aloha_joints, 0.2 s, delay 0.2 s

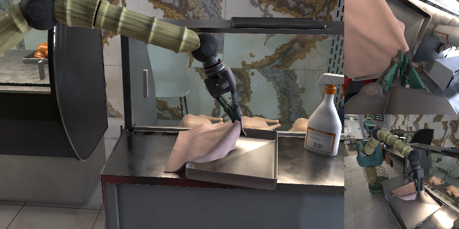R joints 131 29 -25 53 -8 -46 -70, 861 -858 1027, 27 -36 -89, 54 -71 45, 4. Torso joints 531. Camera -3 -1589 1493, 59 71 -39, 77 -64 0
[2.288, 0.503, -0.439, 0.927, -0.131, -0.810, -1.227, 0.03, 0.531]

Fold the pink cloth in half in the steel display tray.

[2.181, 0.559, -0.402, 0.713, -0.122, -0.838, -1.246, 0.02, 0.530]
